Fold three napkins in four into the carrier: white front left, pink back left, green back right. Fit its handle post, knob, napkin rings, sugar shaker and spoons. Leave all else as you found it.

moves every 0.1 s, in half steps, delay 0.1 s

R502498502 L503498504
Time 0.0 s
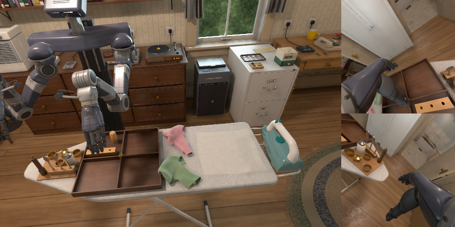C540 R311658423500600500523500403096t515488623i521606624m504606625r487607622l472604602e283673479 L422647391500600500477500597096t515512623i521394624m504394625r487393622l472396602e429655463

R500494502 L503494504
R501482504e500482500 L500482502e500482500
R503466504e502466502 L500466502e500466500
R503452504e500454498 L501452504e500454500
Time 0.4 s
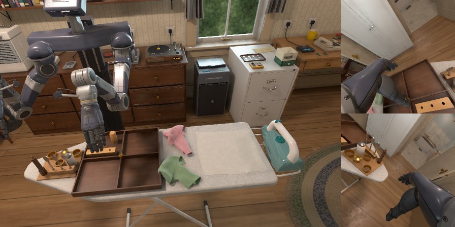C540 R311655423500600500523500403096t515488623i521606624m504606625r487607622l472604602e283671478 L422644390500600500477500597096t515512623i521394624m504394625r487393622l472396602e429654463

R503444504e496448491 L503446504e499450496
R500448502e496452493 L503450504e499452496
R500456502e500458498 L502456502e500458500
R502458502e502460500 L500458502e500458500
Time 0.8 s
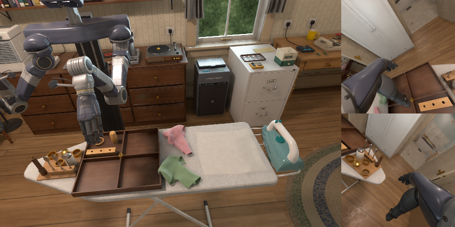C540 R311644423500600500523500403096t515488623i521606624m504606625r487607622l472604602e282661477 L422633391500600500477500597096t515512623i521394624m504394625r487393622l472396602e429643463

R503458504e502460500 L501458504e500458500
R503464504e503464504 L503464504e500464502
R501474504e506474509 L503476504e501472504
hold
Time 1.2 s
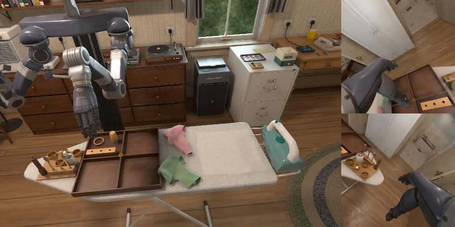C540 R311636423500600500523500403096t515488623i521606624m504606625r487607622l472604602e282652478 L422625391500600500477500597096t515512623i521394624m504394625r487393622l472396602e429634463

hold
hold
hold
hold
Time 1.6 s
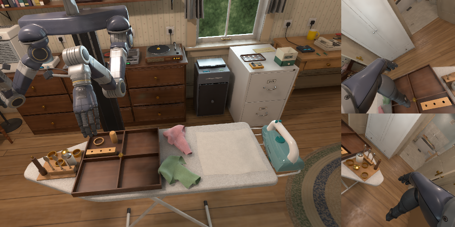C540 R311635423500600500523500403096t515488623i521606624m504606625r487607622l472604602e283651479 L422625391500600500477500597096t515512623i521394624m504394625r487393622l472396602e429633463

hold
B500504499
B501510499
L505498503 B502517498
B502523497
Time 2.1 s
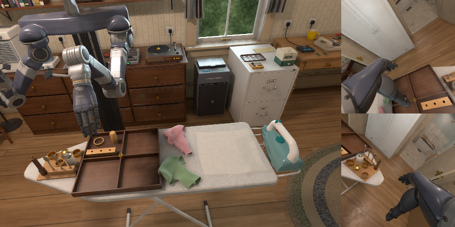C540 R312635424501600500523500403096t515488623i521606624m504606625r487607622l472604602e285650479 L423624391501600500477500597096t515512623i521394624m504394625r487393622l472396602e431633464

B502529496
B503535496
B504540495
B504545494
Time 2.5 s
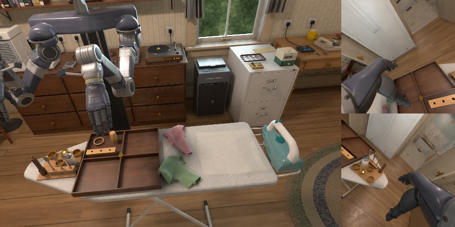C540 R324635426500600500522500402096t515488623i521606624m504606625r487607622l472604602e296650482 L434624392500600500478500598096t515512623i521394624m504394625r487393622l472396602e442633465

B504550494
B504555494
B505558493
B506562492
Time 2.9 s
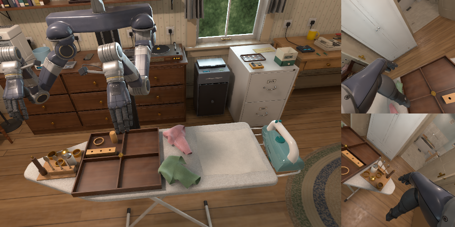C540 R343635430500600500520500402096t515488623i521606624m504606625r487607622l472604602e317650486 L453624394500600500480500598096t515512623i521394624m504394625r487393622l472396602e463633467

B506565492
B506567492
B506569491
B506571491
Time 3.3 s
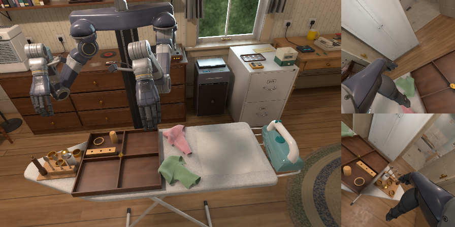C540 R369635435500600500518500402096t515488623i521606624m504606625r487607622l472604602e344650492 L478624396500600500482500598096t515512623i521394624m504394625r487393622l472396602e489633468

B506571491
B506571491
B507572491
B507571491
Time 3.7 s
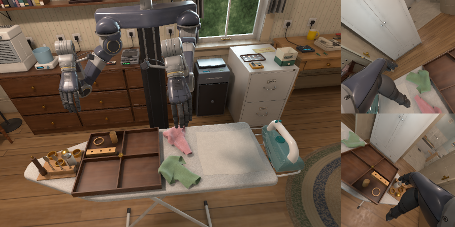C540 R398635440500600500515500401096t515488623i521606624m504606625r487607622l472604602e374650497 L505624398500600500485500599096t515512623i521394624m504394625r487393622l472396602e518633470

B506569492
B506567492
B506565492
B505562492
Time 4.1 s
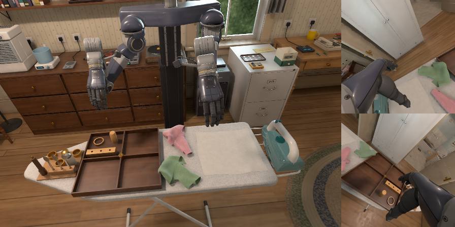C540 R426635443500600500512500401096t515488623i521606624m504606625r487607622l472604602e404650502 L533624399500600500488500599096t515512623i521394624m504394625r487393622l472396602e547633470

B505558493
B505554493
B504549494
B504545495
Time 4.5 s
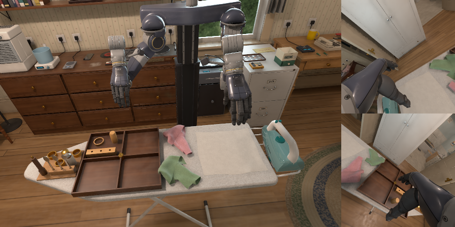C540 R450635446500600500510500401096t515488623i521606624m504606625r487607622l472604602e429650505 L555624399500600500490500599096t515512623i521394624m504394625r487393622l472396602e572633470

B503540495
B503534495
B502528496
B502523497
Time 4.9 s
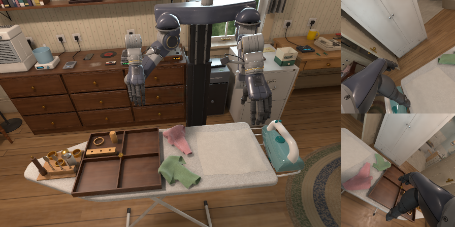C540 R466635448500600500508500400096t515488623i521606624m504606625r487607622l472604602e446650507 L571624399500600500492500600096t515512623i521394624m504394625r487393622l472396602e588633470

B501517498
B501510499
hold
hold
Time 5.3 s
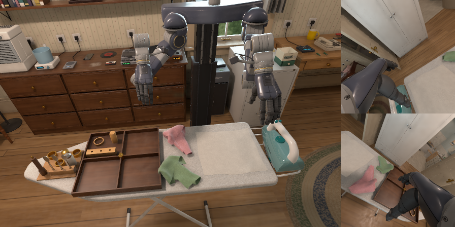C540 R474635448500600500508500400096t515488623i521606624m504606625r487607622l472604602e454650507 L578624399500600500492500600096t515512623i521394624m504394625r487393622l472396602e596633470

hold
hold
hold
hold
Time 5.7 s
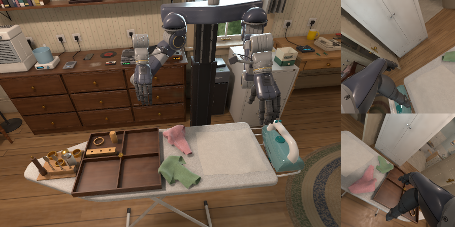C540 R472635448500600500508500400096t515488623i521606624m504606625r487607622l472604602e454650507 L577624399500600500492500600096t515512623i521394624m504394625r487393622l472396602e596633469

R517500493t500508501i500492501m500492500r500492500l500494503e494492499 L510506500t500492501i500508501m500508500r500509500l500506503
R529502482t500511501i500488501m500488500r500488500l500491505e485484499 L513514495500502500500t500489501i500512501m500512500r500512500l500509505
R542504473500498500500t500512501i500487501m500488500r500488500e480476492 L518524490t500488501i500513501m500512500r500512500
R554506465t500512500i500489500m500488500r500488500l501494503e478470484 L524530489500504500500t500488500i500511500m500512500r500512500l501506503
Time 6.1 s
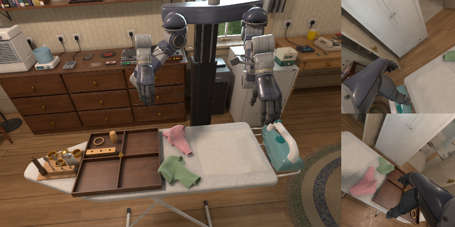C540 R476635446500600500508500400089t515495624i521598626m504599625r488600622l472599605e452649507 L579626398500600500493500600089t515505624i521402626m504401625r488401622l472401605e597634470

R561510459498498500500t500512500i500489500m500488500r500488500l501492503e478464480 L526534489t500488500i500512500m500512500r500512500l501508503
R561512457498496500500t500512500i500489500m500488500r500488500l501490502e481464477 L526534489498504500500t500488500i500511500m500512500r500512500l501510502
R555514460t500512500i500489500m500488500r500488500l500489501e496476468 L525534491t500488500i500511500m500512500r500512500l500511501
R553516461t500511500i500488500m500488500r500488500l500488500e511490461 L523532491500504502500t500489500i500512500m500512500r500512500l500512500
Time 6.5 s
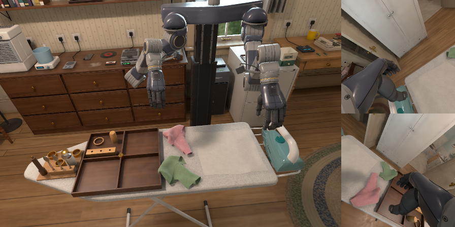C540 R488638437500600500510500401060t515509624i521584626m504584625r488585622l473589609e448641503 L584633395501600500496500600060t515491624i521417626m504415625r488415622l473411609e600638472

R553518461500498500500t500510500i500490500m500489500r500490500l500488500 L523534491500504502500t500490500i500507500m500511500r500510500l500512500
R553518459500496500500t500507500i500494500m500495500r500495500l500495500 L521536492498504500500t500493500i500506500m500505500r500505500l500505500
R551520457t500502500i500497500m500497500r500497500l500495500 L519536492t500498500m500503500r500503500l500505500
R551520457498498500500t500499500 L519534492500504500500t500501500
